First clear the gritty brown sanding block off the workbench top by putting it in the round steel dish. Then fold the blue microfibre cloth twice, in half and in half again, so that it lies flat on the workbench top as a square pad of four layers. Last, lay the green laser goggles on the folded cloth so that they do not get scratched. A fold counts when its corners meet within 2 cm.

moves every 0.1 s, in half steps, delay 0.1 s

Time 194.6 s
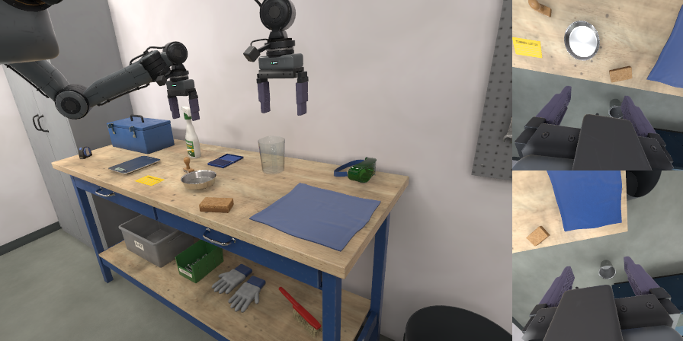C521 R512539439500600501579500439094e480440379 L432554524500600500579500439094e349528506

R506508504505494497500
R509512505506490495500
R512514506510486493500e495530480
R513518509512484492500e493542472
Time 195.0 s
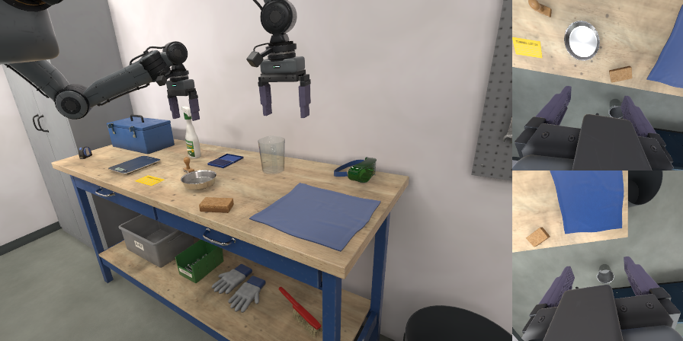C521 R514540440503600505583500444094e480442378 L432554524500600500579500439094e349528506

R516520510513484489500
R519522511514482487500
R519524511515480484500
R521526512514480482500
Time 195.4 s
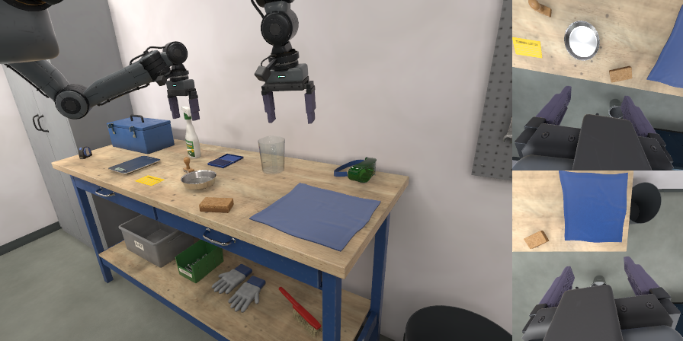C521 R518546443511598517590497458094e477455370 L432554524500600500579500439094e349528506

R523528511513480481500
R525528510513480476500
R522530509510480475500
R520532508508482474500e465578477
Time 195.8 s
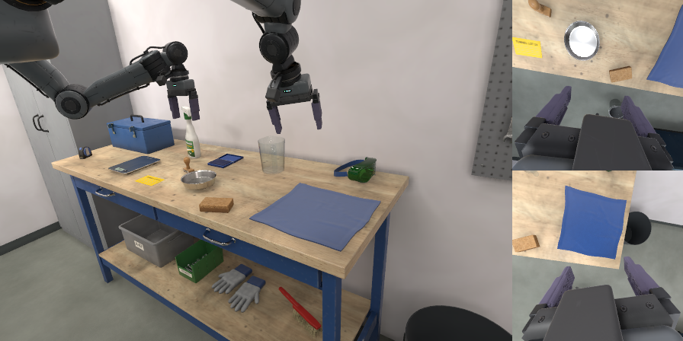C521 R523552445523593528595485471094e471470363 L432554523500600500579500439094e349528506

R521530507505484473500e457592481
R516536506502486472500e451596486
R514536502498488472500e446594490
R510538497494490474500e444592498
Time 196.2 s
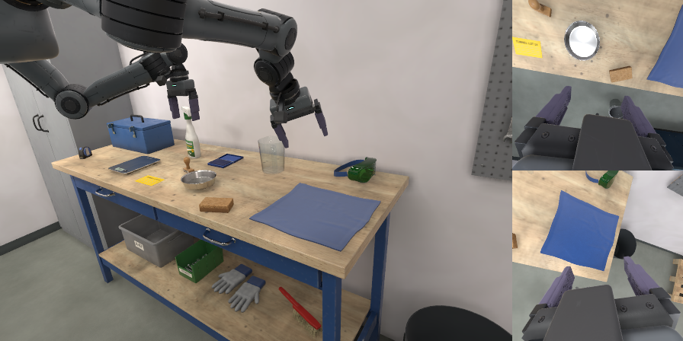C521 R527559446536587533593468481094e464485360 L432554524500600500579500439094e349528506

R505540496489490477500e441590506
R501538493486492480500e439590516
R503534492484492481500e436588524
R500532491479492484500e434584534
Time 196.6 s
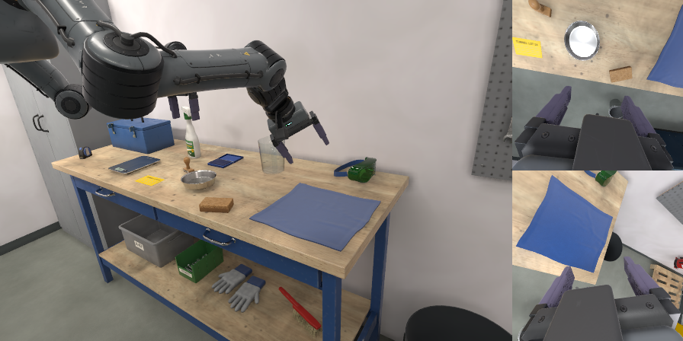C521 R528567445548583529587452491094e451505362 L432554524500600500579500439094e349528506

R495530489476492487500e436578542
R490532489474492492500e436574551
R479538488473492500500e437568557
R468538493474490506500e438560561
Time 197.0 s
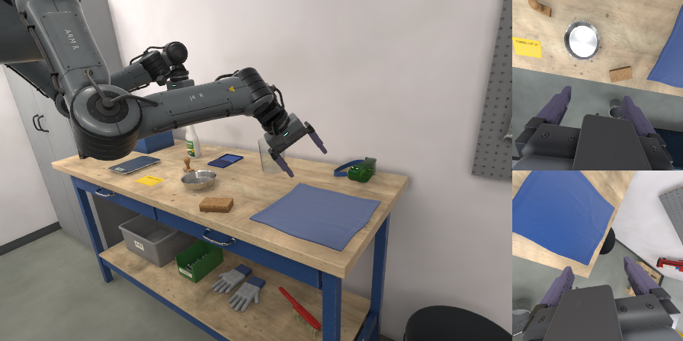C521 R525576442552584515584447508094e434526374 L432553524500600500579500439094e349528506

R459542498474488510500e442552564
R450544502474486515500e443544565
R442542508478484519500e445538566
R437540513482482522500e450530566
